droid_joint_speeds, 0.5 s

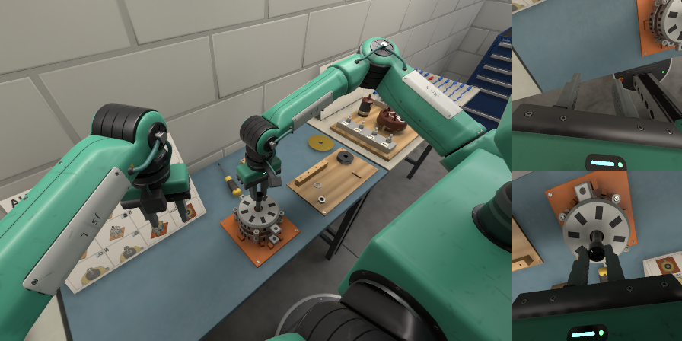R joints 109 4 -102 100 -72 77 95, 460 106 166, 0 -1 -100, 5 100 -1, 23. L joints 142 69 -120 122 -66 98 27, 429 352 295, 0 0 -100, -38 -92 0, 46. Torso joints 637. Base. Camera 112 369 700, 57 -41 -71, -58 -82 1

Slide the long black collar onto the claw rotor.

[-0.13, -0.04, -0.13, 0.02, -0.16, -0.13, 0.05, 1.00, 0.00, 0.00, 0.00, 0.00, 0.00, 0.00, 0.00, 0.58, 0.000, 0.000, 0.000, 0.000]
